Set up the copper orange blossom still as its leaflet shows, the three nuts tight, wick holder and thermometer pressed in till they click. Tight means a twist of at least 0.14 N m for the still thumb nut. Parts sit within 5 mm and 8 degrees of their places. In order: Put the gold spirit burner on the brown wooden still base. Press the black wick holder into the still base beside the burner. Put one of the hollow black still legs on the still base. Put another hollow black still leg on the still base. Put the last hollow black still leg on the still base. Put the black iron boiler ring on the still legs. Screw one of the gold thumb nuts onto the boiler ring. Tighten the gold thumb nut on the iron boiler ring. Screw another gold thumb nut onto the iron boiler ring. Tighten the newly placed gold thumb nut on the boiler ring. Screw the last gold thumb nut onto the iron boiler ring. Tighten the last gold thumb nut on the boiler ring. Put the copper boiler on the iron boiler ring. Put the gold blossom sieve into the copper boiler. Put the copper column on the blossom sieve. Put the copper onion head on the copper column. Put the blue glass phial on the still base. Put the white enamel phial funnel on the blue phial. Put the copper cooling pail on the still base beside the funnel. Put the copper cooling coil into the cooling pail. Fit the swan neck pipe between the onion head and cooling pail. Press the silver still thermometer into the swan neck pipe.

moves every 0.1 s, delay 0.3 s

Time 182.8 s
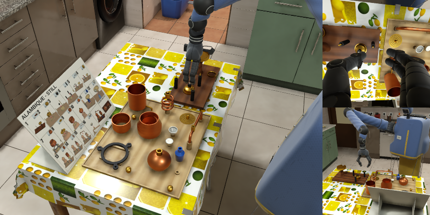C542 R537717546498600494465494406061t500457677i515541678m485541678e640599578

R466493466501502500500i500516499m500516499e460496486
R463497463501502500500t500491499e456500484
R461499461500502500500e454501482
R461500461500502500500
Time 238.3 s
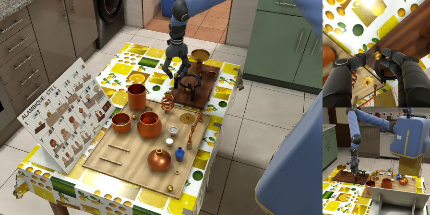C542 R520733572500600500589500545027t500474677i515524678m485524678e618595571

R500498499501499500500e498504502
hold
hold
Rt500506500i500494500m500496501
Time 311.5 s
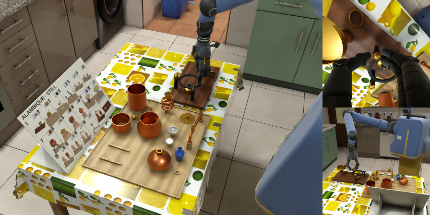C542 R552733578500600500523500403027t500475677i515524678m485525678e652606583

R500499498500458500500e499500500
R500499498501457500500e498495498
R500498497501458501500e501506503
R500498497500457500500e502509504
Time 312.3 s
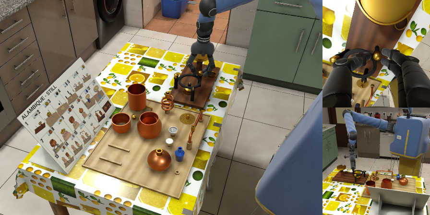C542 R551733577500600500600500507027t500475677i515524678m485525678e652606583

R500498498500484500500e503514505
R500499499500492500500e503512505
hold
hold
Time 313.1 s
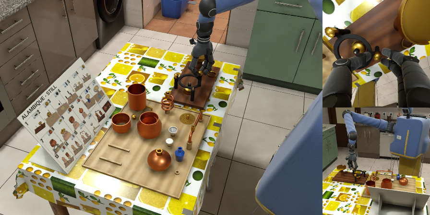C542 R551734577500600500581500558027t500475677i515524678m485525678e652607583

Rt500506500i500495500m500494500
Rt500505500i500495500m500494500
Rt500501500i500495500m500494500
R500498499500501500500t500502499i500499499m500499499
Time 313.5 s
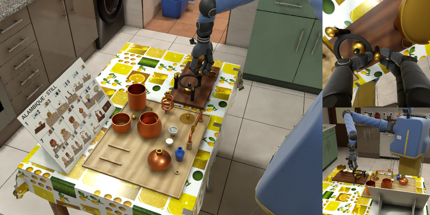C542 R551733577500600500582500558017t500480677i515520678m485519678e652607583

R500499499500505500500t500507497i500496498m500496498
R500499499500510500500t500512495i500493497m500494497
R500498499500516500500t500513495i500491497m500491497
R500498499500522500500
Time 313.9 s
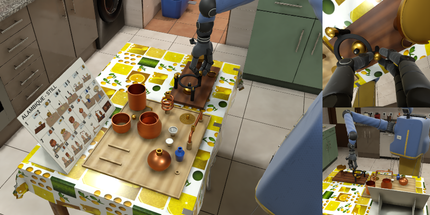C542 R551733577500600500582500557012t500482677i515517679m485515679e652607583

R500498500500528500500
R500498500501533500500e501507502
R500498499501535500500m500493497e501506502
R500498499500535500500e501508503
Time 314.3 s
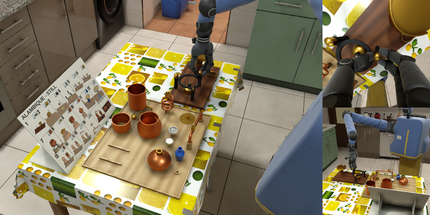C542 R551733577500600500591500541009t500484677i515516678m485514678e653609584

R500498500500535500500e502509503
R501498500500535500500e501509503
R501498499500535500500e502509503
R501498499500535500500e502509502
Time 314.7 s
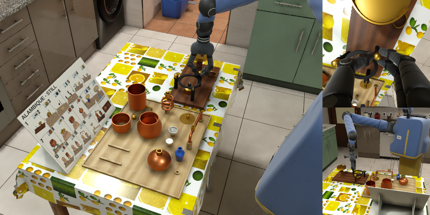C542 R551733577500600500599500484009t500484677i515516678m485514678e653612585

R501498499500534500500e502509502
R501498499500535500500e500500500
R501498499500535500500e498492498
R501497498500535500500e499498499
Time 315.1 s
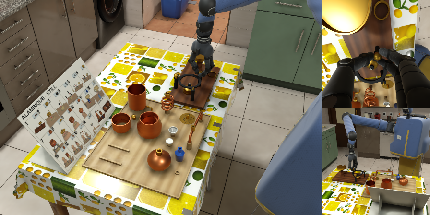C542 R551734578500600500580500441009t500484677i515516678m485514678e655615586

R501498498500534500500e502506501
R502498499500534500500e502509502
R502497498500535500500e502509503
R501498498500535500500e500499500
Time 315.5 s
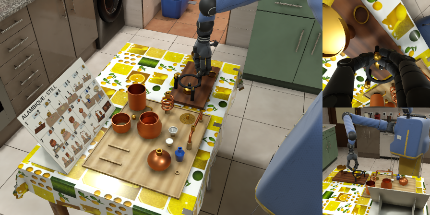C542 R551733578500600500531500405009t500483677i515516678m485514678e655614585

R501498497500536500500e498492498
R501497497500535500500e499498499
R501498497500534500500e501506502
R501497497500535500500e501509502
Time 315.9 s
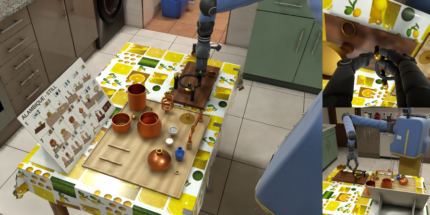C542 R552734578500600500479500402009t500484677i515516678m485514678e655615586

R501498497500536500500e501508502
R501497497500535500500e501506502
R500497497500535500500e498495499
R500498497500535500500e497494498
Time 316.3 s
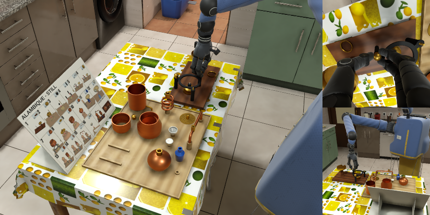C542 R552734578500600500431500428009t500483677i515516678m485514678e656615586

R500497497500535500500e499502500
R500498497500535500500e501507502
R500498497500535500500e501508502
R499498497500535500500e500506502
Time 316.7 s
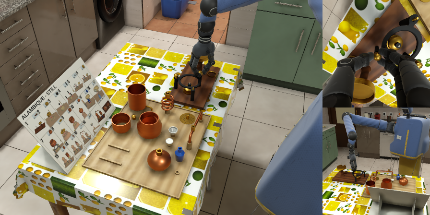C542 R553734578500600500403500474009t500484677i515516678m485514678e656614586

R499498497500535500500e497495498
R499498497500534500500e497493498
R499498498500530500500e499501500
R499498498500525500500
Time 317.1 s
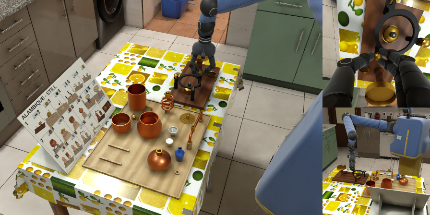C542 R553734577500600500404500527008t500484677i515516678m485514678e656616586

R499498498500519500500
R499498498500513500500
R500498498500507500500
hold
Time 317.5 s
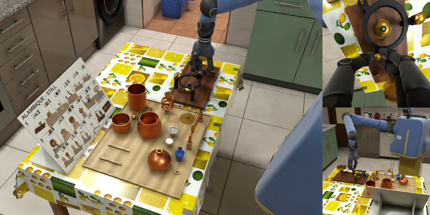C542 R553734577500600500426500568008t500484677i515516678m485514678e655614586

hold
Rt500509496i500493497m500495498
Rt500503499i500498499m500498499
Rt500499500i500501500m500501500
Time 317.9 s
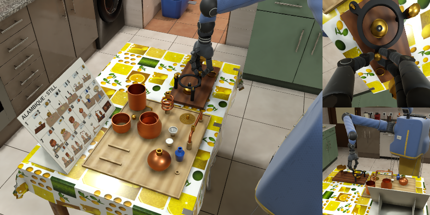C542 R553734577500600500436500577008t500484677i515516678m485514678e655615586

R499498499t500498500i500502500m500502500
Rt500497500i500503500m500503500
Rt500496500i500504500m500504500
Rt500492500i500506500m500508500
Rt500494500i500504500m500507500
Rm500504500
hold
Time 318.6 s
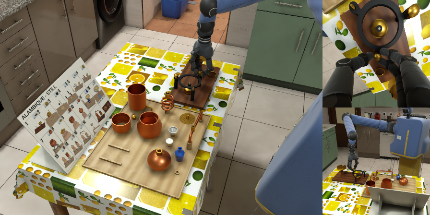C542 R552734577500600500435500576016t500480677i515520678m485518678e655615586

R501498499500499500500
R501498499500494500500
R500498499500487500500
R500498499500480500500e499496499
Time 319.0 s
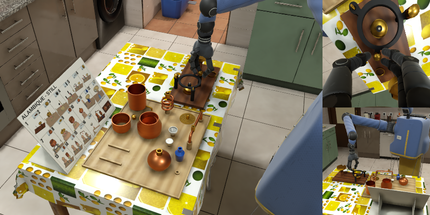C542 R552734577500600500435500576027t500475677i515524678m485524678e655615586

R500498499501473500500e499494498
R500498499501466500500e499495499
R500499499500460500500e499495499
R500498500500458500500e499494498
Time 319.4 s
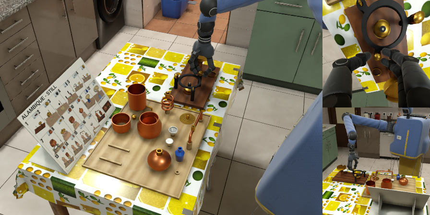C542 R552733577500600500422500563027t500475677i515524678m485524678e655614586

R501499500500458500500e499494498
R500498499500457500500e498493498
R500498499500457500500e497494498
R500498500500457500500e497494497
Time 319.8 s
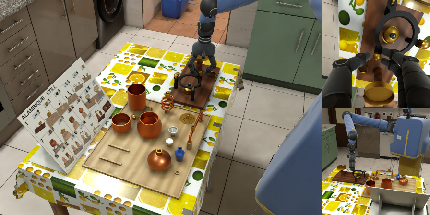C542 R553733577500600500400500509027t500475677i515524678m485524678e655611585

R499498500500458500500e497493497
R499498499500458500500e496493497
R500499499500457500500e496493497
R499498500501457500500
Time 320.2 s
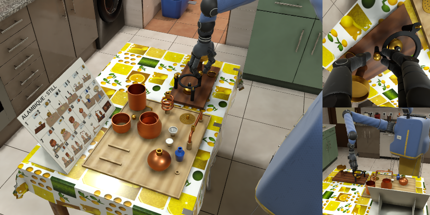C542 R553733578500600500416500446027t500475677i515524678m485524678e654607583

R499498500501458500500e500507503
R499498499500458500500e501509504
R500500499500458500500e499504501
R498498498500458500500e501509503
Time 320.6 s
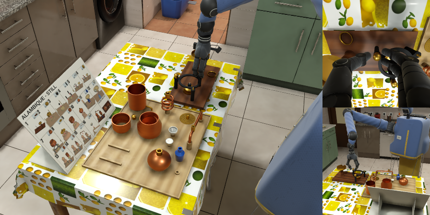C542 R552733578500600500467500406027t500475677i515524678m485524678e652603581

R499498497500457500500
R499499498500457500500
R499499498500458500500
R499498498500458500500e501507503
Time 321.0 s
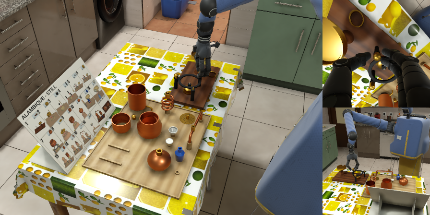C542 R552733578500600500523500403027t500475677i515524678m485524678e652606583

R500498498500458501500e502508503
R500499498500457501500
R500498498501457500500
R499498498501458500500e499504502
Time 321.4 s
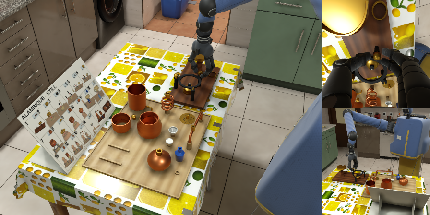C542 R551733578500600499583499444027t500475677i515524678m485524678e652606583

R499498497500458500500e501509503
R500499498500463500500e500504501
R501499498500470500500e498498499
R500498498500478500500
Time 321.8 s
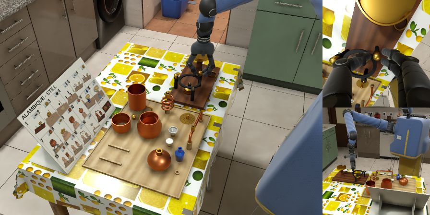C542 R551733577500600500600500507027t500475677i515524678m485524678e652605582

R500498498500485500500
R500498499500492500500
hold
hold
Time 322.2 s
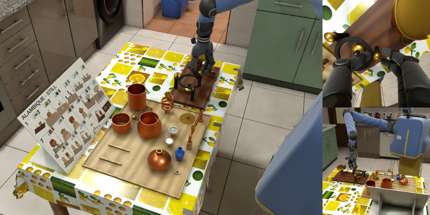C542 R551733577500600500587500549027t500475677i515524678m485524678e651605582

hold
Rt500506500i500495500m500495500
hold
Rt500506500i500495500m500495500
Rt500506500i500495500m500495500
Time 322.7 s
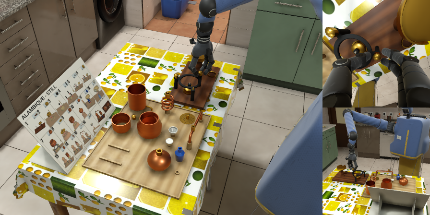C542 R551733577500600500581500558027t500475677i515524678m485524678e651604582

Rt500506500i500495500m500495500
Rt500500499i500495500m500495500
Rt500503499i500499500m500499500
Rt500507497i500496498m500497498
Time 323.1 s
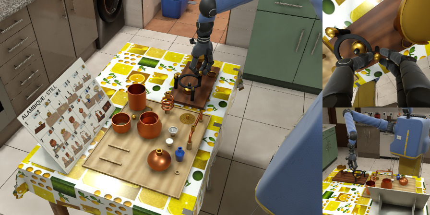C542 R551733577500600500582500558014t500481677i515518678m485518678e651604582

Rt500512496i500494497m500495498
Rt500515495i500491497m500492497
R500498499500503500500t500514495i500492497
R500498499500508500500t500513495
R501498499500513500500i500491497
R501498499501519500500
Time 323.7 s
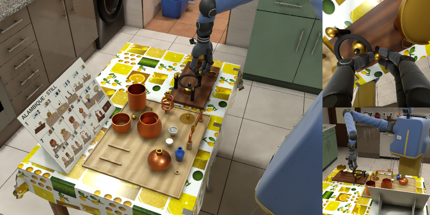C542 R551733577500600500582500558009t500483677i515516678m485515678e651604582

R501498499501525500500
R501498499500531500500e501507503
R501498500500535500500e501507503
R501498500500536500500e501509503
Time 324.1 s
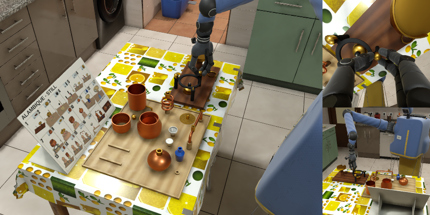C542 R551733577500600500589500545009t500484677i515516678m485515678e652606583

R501499499500535500500e502511503
R501499499500536500500e502511503
R501498499500536500500e502510503
R502499499500536500500e502510503
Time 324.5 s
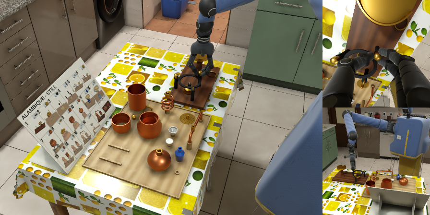C542 R551733577500600500600500492009t500484677i515515678m485515678e653608584

R502499499500536500500e502510503
R502498498500536499500e501509503
R502499498500535499500e501509503
R501499498500535500500e503510503
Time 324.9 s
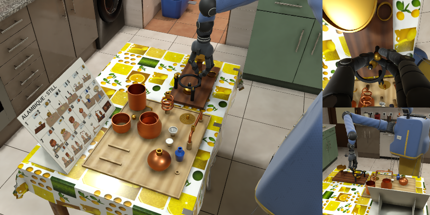C542 R551733578500600500581500441009t500484677i515515678m485515678e654612585

R502499498500535500500e503509503
R502499498500535500500e502506502
R501499497500536500500e499495499
R501499497499536500500e499494498
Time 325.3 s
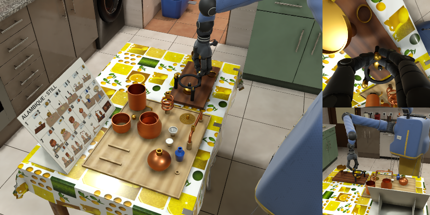C542 R552733578500600500539500408009t500484677i515515678m485515678e655615586

R501498497500535500500e501502501
R501498497500535500500e502509503
R501499497500536500500e502509503
R500498497500536500500e501506501
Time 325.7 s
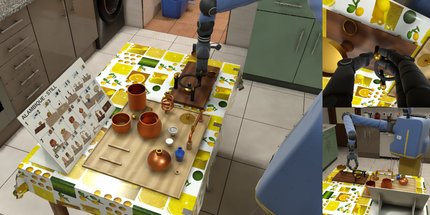C542 R552733578500600500485500401009t500484677i515515678m485515678e655614585

R500498497500536500500e498494498
R500498497500535500500e498493498
R500498497500535500500e500502501
R500498497499535500500e502508502
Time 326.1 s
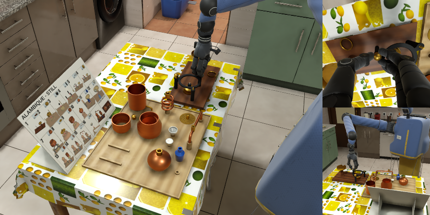C542 R552733578500600500442500419009t500484677i515515678m485515678e656616586

R500498497500536500500e502509502
R500498497500536500500e501506502
R499498497500535500500e499494499
R499499497500535500500e498493498
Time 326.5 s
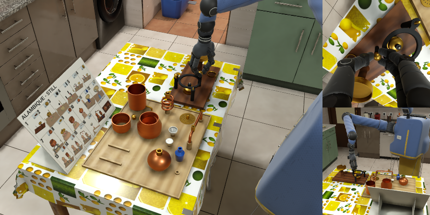C542 R553733578500600500408500461009t500484677i515515678m485515678e656615586

R499498497500535500500e500502500
R499498498500535500500e502508503
R499499498500532500500e502509503
R499499498500528500500e501507502
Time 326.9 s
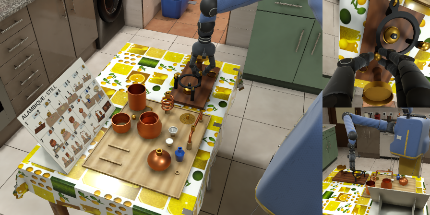C542 R553733577500600500402500521009t500484677i515515678m485515678e655613585

R499498499500522500500e501506502
R499498499500516500500e501505502
R499499499500510500500
hold
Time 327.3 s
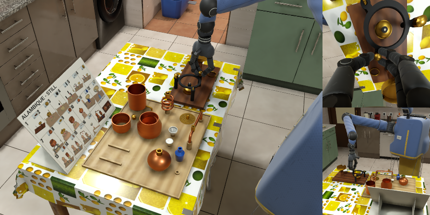C542 R553733577500600500424500565009t500484677i515515678m485515678e655616586

hold
Rt500509496i500495498m500494498
Rt500503499i500498499m500498499
Rt500499500i500501500m500501500
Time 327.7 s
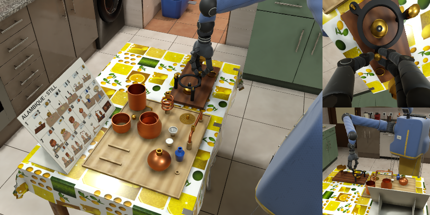C542 R552733577500600500435501576009t500484677i515514678m485515678e655617586

R500498499t500498500i500502500m500502500
Rt500497500i500504500m500504500
Rt500497500i500505500m500505500
Rt500493499i500508500m500508500
Rt500495499i500506500m500505500
hold
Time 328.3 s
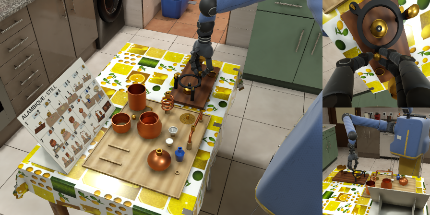C542 R552733577500600500435501576014t500480677i515517678m485518678e655617586

hold
hold
R500499499501494500500
R500499499501487500500
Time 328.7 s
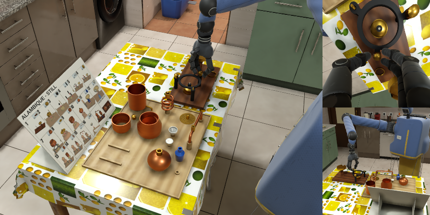C542 R552733577500600500435501576027t500474677i515524678m485524678e655617586

R501498499500480500500
R501498499500473500500e501497499
R501499499500466500500e500494498
R500498499500461500500e500494498
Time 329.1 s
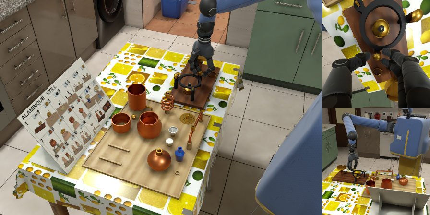C542 R552733577500600500425500566027t500474676i515524678m485524678e655616586

R500497500500458500500e499494498
R500498500500457500500e499494499
R500498500500458500500e498494499
R500499499500458500500e498494498
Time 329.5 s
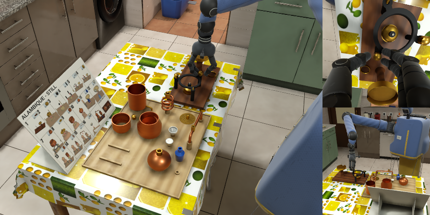C542 R553733577500600500402500518027t500474676i515524678m485524678e655614585

R499499499500457500500e498494497
R499498499500457500500e497493497
R499497500500458500500e497493498
R499498500500457500500e497493498
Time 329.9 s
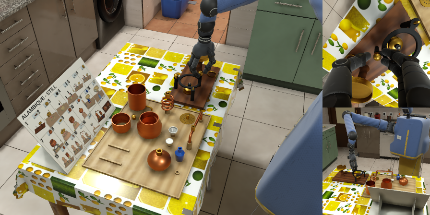C542 R553734577500600500412500453027t500474676i515524678m485524678e654610584

R500499499500457500500e497494497
R500499499500457500500e498497498
R498498499500457501500e501507503
R499498499501458500500e500507503
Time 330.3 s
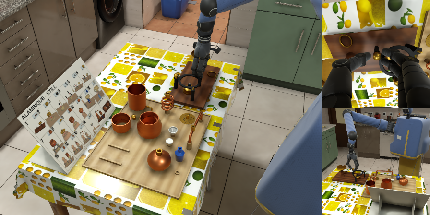C542 R552733578500600499458500409027t500474676i515524678m485524678e653606583

R499499499501458500500e497499500
R499499498500457500500e496494497
R498498497500457500500e499504501
R499498498500458500500e501510504
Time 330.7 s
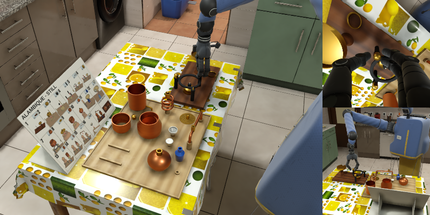C542 R552733578500600500515500401027t500474676i515524678m485524678e653606583

R500498499500458500500e499502501
R500498498500457500500e498498499
R499499496500457500500e501508503
R499498497500458500500e501507503
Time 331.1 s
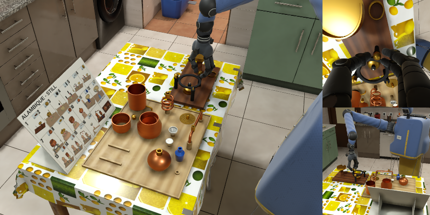C542 R551733578500600499578500437027t500474676i515524678m485524678e652606583

R500499498500457500500e499499500
R500499498500458500500e498494498
R500499497500464500500e501503501
R500498497500470501500e504511504
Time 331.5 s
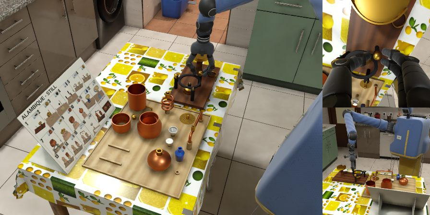C542 R551733577500600499600500499027t500474676i515524678m485524678e652606583

R501498499500477500500e503508503
R501499499501484500500
R500499498501492500500
R500498498500498500500
